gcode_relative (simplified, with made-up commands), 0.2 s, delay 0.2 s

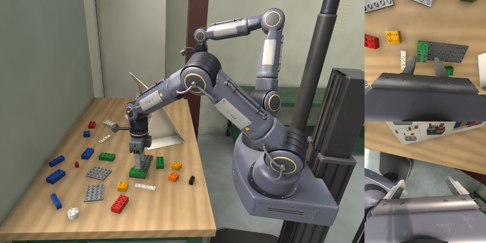R 367 -367 1076, 0 0 -100, 48 -88 1, 110. L 547 75 862, 0 0 -100, 5 -100 0, 46. Base. Camera 295 872 1439, 10 -90 -43, -99 -14 4

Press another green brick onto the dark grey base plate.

T1 G91 G1 X0.0 Y-0.4 Z-0.2
T2 G91 G1 X-20.5 Y-27.9 Z-4.9 A0.0 B-0.1 C3.4 S77.9
